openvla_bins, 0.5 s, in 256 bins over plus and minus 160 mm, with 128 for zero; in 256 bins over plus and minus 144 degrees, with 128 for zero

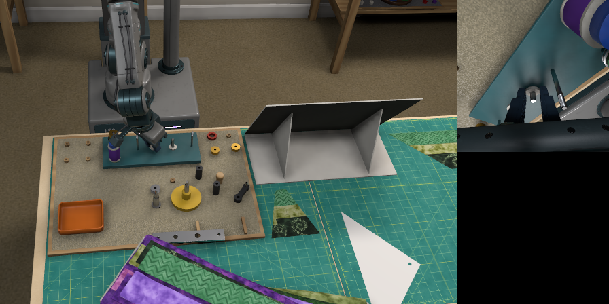R -211 -20 1580, 10 46 88, -78 -51 36, 20. Base. Camera 1223, 9 -66 -74

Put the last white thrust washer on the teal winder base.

128 129 128 128 128 128 69 128 128 128
